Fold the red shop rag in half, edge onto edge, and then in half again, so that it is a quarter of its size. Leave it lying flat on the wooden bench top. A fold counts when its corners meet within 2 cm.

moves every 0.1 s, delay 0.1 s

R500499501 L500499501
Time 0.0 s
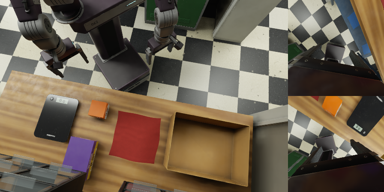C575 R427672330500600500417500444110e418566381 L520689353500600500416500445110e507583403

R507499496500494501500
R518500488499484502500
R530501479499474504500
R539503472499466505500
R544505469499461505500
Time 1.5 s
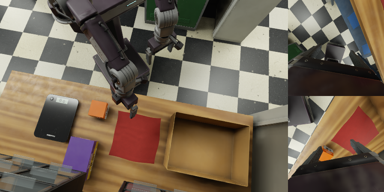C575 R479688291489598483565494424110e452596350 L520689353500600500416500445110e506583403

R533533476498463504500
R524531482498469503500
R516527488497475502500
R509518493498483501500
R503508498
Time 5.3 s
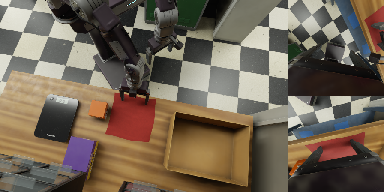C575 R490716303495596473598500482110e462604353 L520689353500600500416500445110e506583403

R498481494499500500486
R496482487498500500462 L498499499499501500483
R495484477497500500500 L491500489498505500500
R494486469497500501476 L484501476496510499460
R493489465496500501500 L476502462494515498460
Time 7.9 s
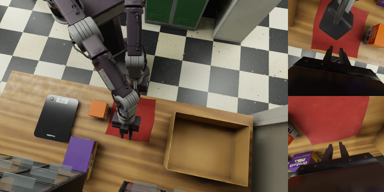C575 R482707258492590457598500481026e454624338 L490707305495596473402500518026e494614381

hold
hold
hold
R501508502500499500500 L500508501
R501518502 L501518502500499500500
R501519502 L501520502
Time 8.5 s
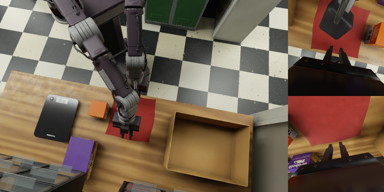C575 R482709259492590457598500482026e454625338 L490710305495596473402500518026e494614381

R501514501 L501515501
R500509502 L500509502
R500505502499499500493 L500505502499500500494
R500502502 L500503502500500500500
R501501502500500500490 L501503502501500500490
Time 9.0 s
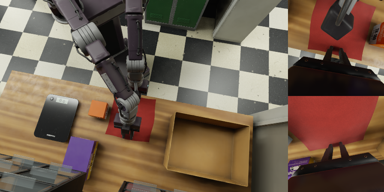C575 R482715259492590456598500483023e455630338 L491715305495596472402500517026e494619380

R501502501501500500494 L502503502501500500490
R502501500500500500492 L502503502500500500490
L502503502
R502501501 L503503502
L503503501501500500492
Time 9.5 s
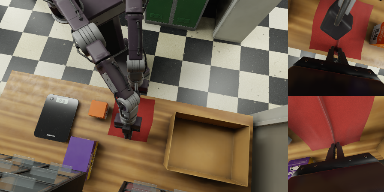C575 R483715259492590456598500482008e455631338 L491715305495596472402500517016e494619380

R502501501 L502503501501500500492
L501503502500500500495
L501503502
hold
hold
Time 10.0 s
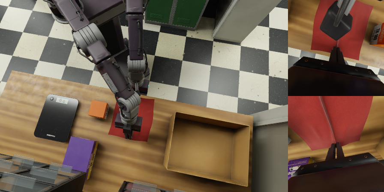C575 R483715259492590456598500482008e455632338 L491715305495596472402500517002e494619380

R499490501500502496500 L503491501500502497500
R498477500499504492500 L506479500499504492500
R498465499497507489500 L510466497498507488500
R497460499496510487500 L514461494497510486500
R500460495496512485500 L521461489496512485500
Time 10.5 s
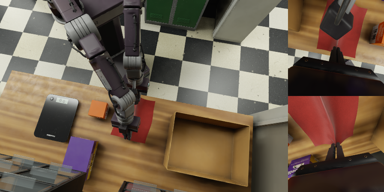C575 R483705258500589454596487475008e453620338 L495706304505595470404513525002e493614381

R505464491496514485500 L527464484495513485500
R509469487495515486500 L532469478494515486500
R512473485493515487500 L535474474493515486500
R514479486493515488500 L536479473492515487500
R513483487493514489500 L534483474492514488500
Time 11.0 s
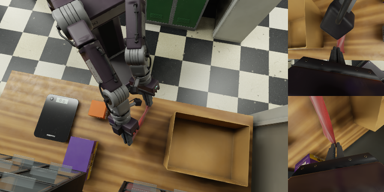C575 R487689251509583444580460455008e450609340 L510689292519589458420539545002e495610383

R511488489494512491500 L528488478493512490500
R509492492495509493500 L522492482494509493500
R505496496496505496500 L512496490496505496500
L504498497498502498500
R500498502
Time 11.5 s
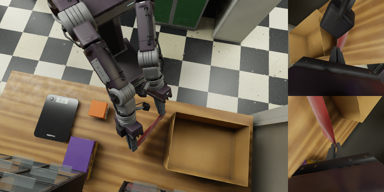C575 R491685246509576436566447446008e452611341 L521685283522582447434553554002e500614381

hold
hold
hold
hold
R500500501 L500500502
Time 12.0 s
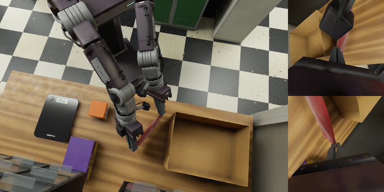C575 R491685246509576436566447447008e452611341 L521685283522581446434553554002e500614381

hold
hold
hold
hold
hold
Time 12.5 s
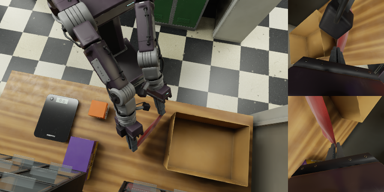C575 R491685246509576436566447447008e452611341 L521685283522581446434553554002e500614381

hold
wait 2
R494503507502500503500 L494504507502500503500
R487509512504500505500 L487510512504500505500
R481516516506500507500 L482516517506500507500
R478521519507501508500 L478520519507500508500
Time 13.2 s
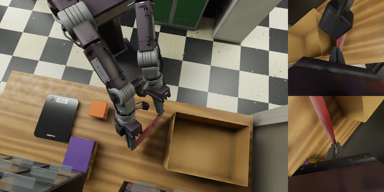C575 R489687248507578438568451445008e452611341 L519687285519584449432549555002e500614382

R476525521507501509500 L476524521507501510500
R476526522508500510500 L476526522508501510500
R476526522508500510500 L477526522508500510500
R476526521508500510500 L477526521508500510500
R476525521508500510500 L477525521508500510500
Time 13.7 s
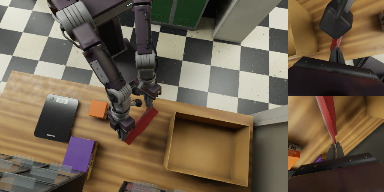C575 R478699257495585448573468440008e451611341 L508699294507591459427532560002e499614381

R477523521508500509500 L477523521508500510500
R479519519507500508500 L479519519507500509500
R482514516506500507500 L482516517505500507500
R487510513504500506500 L486511513504500506500
R490507510503501505506 L490507510503500505512
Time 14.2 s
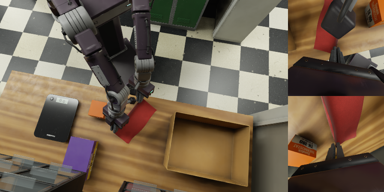C575 R465712267480590460577490437008e451614339 L495712304491596472423510563002e498618380

R495502506 L495502506
R499498503501500501518 L499498503501501501524
R500495502 L500495502
R500495501 L501495502500500500500
hold
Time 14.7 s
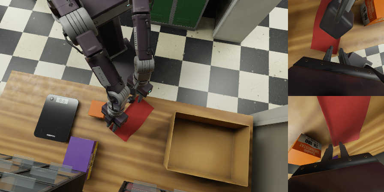C575 R463713270476590463577495437026e452615339 L492713306486596476423505564026e498619380

hold
L500499501
hold
R500498502
hold
hold
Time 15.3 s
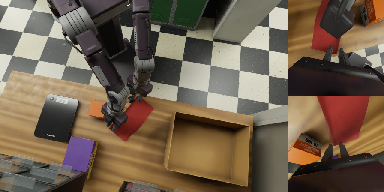C575 R462712269476590463577495437026e451614339 L493713306486596475423505563026e498618380

hold
hold
hold
L500498501
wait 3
R500490501 L500489502
R500483501500501499500 L500480501499499500497
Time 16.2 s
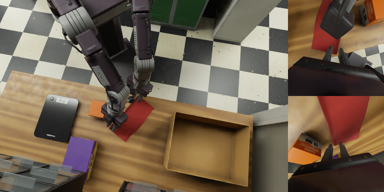C575 R462712270476590463577495437026e451614339 L493712306486596476423505563026e498618380

R502484502500508496500 L498484496497496500500
R503491501501517491500 L495496491494492500500
R505494499502526487500 L492503484490487501496
R506494498503531484503 L491503482487484502491
R507493498503533483500 L490502482486484503500
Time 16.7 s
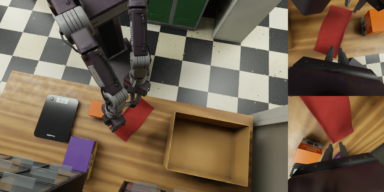C575 R464706269480594472555487417026e450613339 L490709301490593464414510550014e496614381

R507492498503534482500 L490500484485485504496
R508493496503534482500 L490499487484485505500
R508496495503533483500 L491497490484485506500
R508500494503533483500 L490497492484486507500
R507502494503533482500 L490496493484487507496
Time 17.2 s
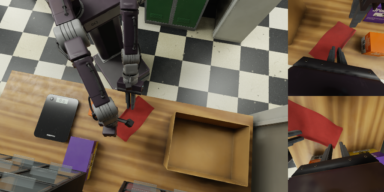C575 R468704266497599484491484402029e445620334 L485709293496579438403512521010e491612382

R507504495502532483500 L489495496485489508500
R506505496502529485500 L491494499486491508495
R504505498502524487500 L492494501488493507500
R503504499501518490500 L494495502491495505500
R501501500500510495500 L497497501495498503500
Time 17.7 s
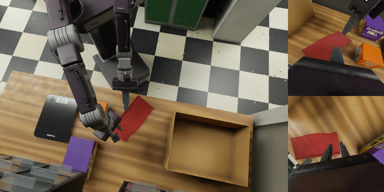C575 R471707263517598485440498420029e440622331 L480707291499561421400501502000e485613382

R501499501500503498500
hold
hold
hold
R499509503500501501500 L504507499
R498518504501501502500 L508514496500501500500
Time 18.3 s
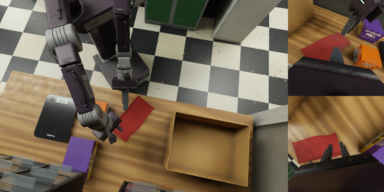C575 R472707263519597485436500423029e439621331 L479706291499559419400500501000e485613382

R499519503501501501500 L507515496
R500515502 L503511499
R499509502 L500507502
R499504502499500500494 L500504502
R501501503 L500502502
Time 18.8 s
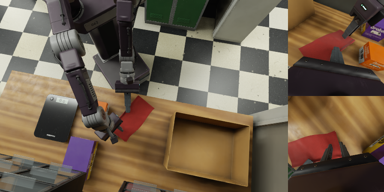C575 R471716263517597486435500424029e439627330 L482713289498559419400500502000e486620380

R503501505500500500490 L500502501
R503501505500500500490 L500502501
R503501504500500501491
R503501505
R503501505500500500495
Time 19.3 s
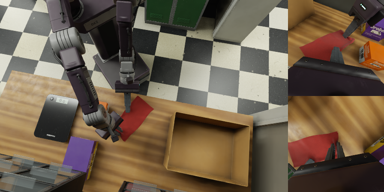C575 R472716265517597485435500424010e440626331 L481714289498559419400500502000e486621380

R503501505500500500495
R503501504
R502501504
hold
hold
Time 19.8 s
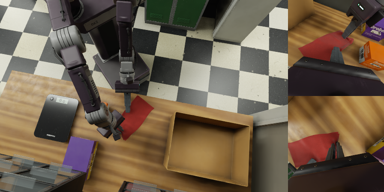C575 R473716266517597485435499424007e441624331 L481714289498559419400500502000e486621380

hold
R502489504497500503500
R505477507494500506500
R510466512491500508500
R513464515489500509500
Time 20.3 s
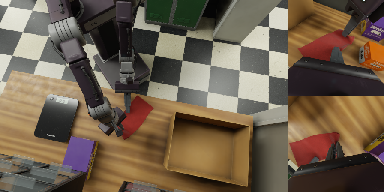C575 R474710268512597479435492425007e443617334 L481714289498559419400500502000e486621380

R509475512492500507500
L501502502
R500499501
hold
hold
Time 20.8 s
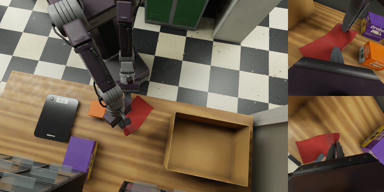C575 R477702271504595470436480426008e447606341 L482714289498558419400500502000e486621380

hold
R510488512495500504500
R519479522490500509500
R520481523490500508500
R514489516494500505500
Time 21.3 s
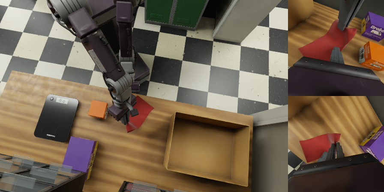C575 R482697276497593462438469428008e451602345 L482714289498558419400500502000e486621380

R506496508497500503500
hold
hold
hold
hold
R505500507502501499500
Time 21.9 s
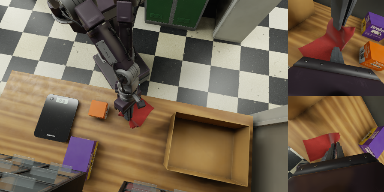C575 R485695279494591459439464429008e455599350 L482714289498558419400500502000e486621380

R510500512503501497500
R512501514503500497500
R511502513502500498500 L500501503
R508501510 L500496510
R505499507 L503491517501499500510
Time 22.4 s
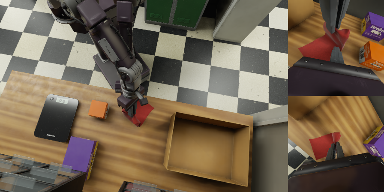C575 R489696284497592462437469429008e456599351 L482714289498559419400500502000e486621380

R502497505 L517492519502497500506
R502497505499500501500 L536497520504494499509
R503499505498500502500 L558500525505489500500
R504501506496500504500 L575501530506485500510
R506502508494500506500 L583500534506483500500
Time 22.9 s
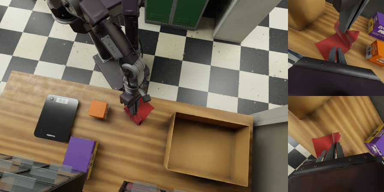C575 R491696286496592461438467429008e457599353 L496712299505563422400500493008e493612382

R508502509492500507500 L585500537505483500505
R510505512489500509500 L585499539504482500500
R511509514488500510500 L584499542503480500504
R511512514488500510500 L584499545503480500500
R511515514489500510500 L582500547502480500505
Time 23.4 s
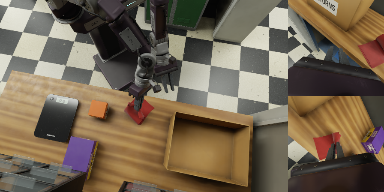C575 R495699291483583447444448436008e466603359 L539712318527569433407500463022e513606387

R511520513489500509500 L578500549502480500500
R509523512490500508500 L572499550501480500503
R507521510492500506500 L561499546501483500500
R504517507494499505500 L548499539501486499500
R502513504496499503500 L527498524500491499500
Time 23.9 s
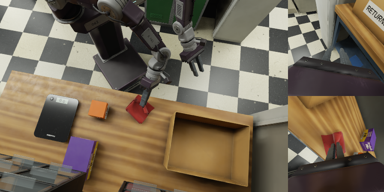C575 R501709297471569433453429447008e478620365 L578712342546571446424500435030e532605398

R500509502498500501500 L509498510500496499500
hold
hold
hold
hold
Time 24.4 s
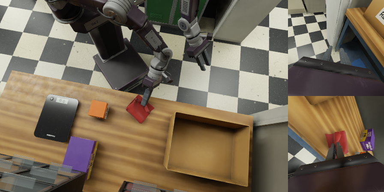C575 R502713298469565431456426450007e480626367 L585712349550571450429501430030e535605400

hold
hold
L498499499
L498499498
hold
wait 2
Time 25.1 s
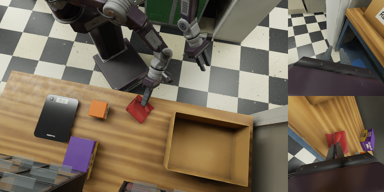C575 R502713298469565431456426450007e480626367 L585712348550571450429501430030e535605400

R499498501500500500505
R499496501500500500511
R499495501
R500497502
R500496502
R501495503
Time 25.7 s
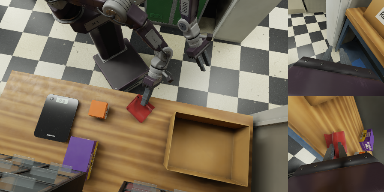C575 R502712299469565431456426450018e480625367 L585712348550571450429501430030e535605400

R504492506
R507488510501500499509
R509482514504500497500
R508476516508500494523
R504466517511500490500
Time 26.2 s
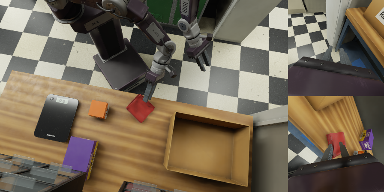C575 R506705304471568433454429447040e480620369 L585712348550571450429501430030e535605400

R499459517513500488507
R494463513513500489500
R492472507510501492500
R495485503506501496500
R498495501
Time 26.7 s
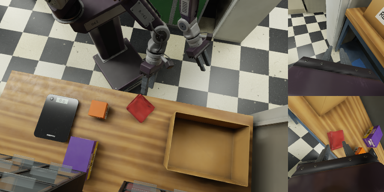C575 R505688310485584448443449435050e469597370 L585712348550571450429501430030e535605400

R499499500
hold
hold
hold
hold
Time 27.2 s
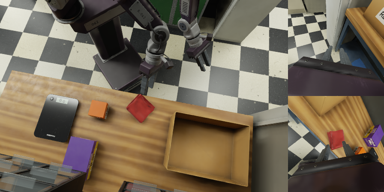C575 R505688310485584449443450435050e468595370 L585712348550571450429501430030e535605400

R497499500
hold
hold
hold
R489501500504500498500
R478505499509501496500
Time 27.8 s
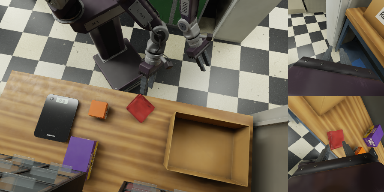C575 R505688310485584449443450435050e468595370 L585712348550571450429501430030e535605400

R468510498513502494500
R464515499516502493500
R467522499517502493500
R473528499517502493500
R482532500516502493500
